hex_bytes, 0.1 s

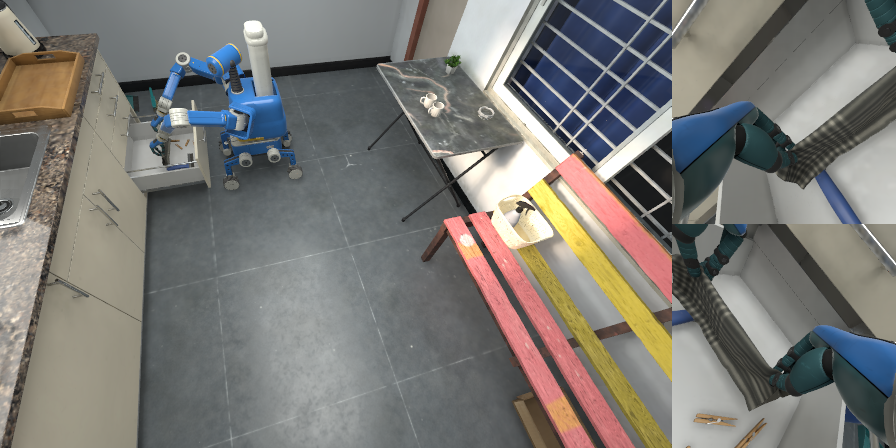R -1138 1532 1688, 0 100 0, -85 0 -53, 0, tips 17 37 125, 21 51 126, 4 47 126. L -1084 1533 1493, 1 100 0, 96 -1 27, 0, tips 14 -36 125, 21 -51 126, 4 -51 126. Base. Camera 1683, 5 84 54, 100 -6 0

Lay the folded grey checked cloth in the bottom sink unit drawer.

7EC85187D800800800FFF8008008008008008008008008008007B287C800800800FF9800800800800800800800800800800800800
